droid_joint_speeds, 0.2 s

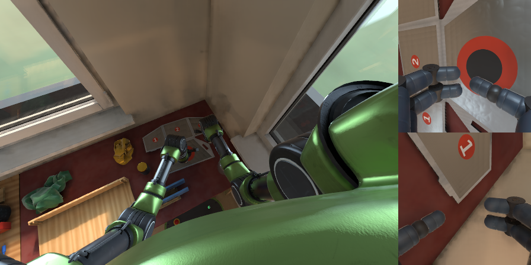R joints 0 -1 84 -4 -86 29, 520 -281 55, 53 -36 -76, 70 -32 64, 44, tips 0 -31 129, 12 30 130, -12 30 131. L joints -39 8 76 11 -89 24, 456 -89 55, 47 -23 -85, -85 14 -51, 9, tips 0 14 130, 12 -13 131, -12 -9 131. Torso joints 741. Base. Camera 92 -25 967, 42 -18 -89, -38 -92 0

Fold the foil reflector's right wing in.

[0.00, 0.00, 0.00, 0.00, 0.00, 0.00, 0.65, 0.000, 0.000, 0.000, 0.000, 0.000, 0.000, 0.000, 0.000, 0.000, 0.00, 0.00, 0.00, 0.00, 0.00, 0.00, 1.00, 0.000, -0.015, 0.000, 0.000, 0.015, 0.000, 0.000, 0.014, 0.000, 0.000, 0.000, 0.000, 0.00]
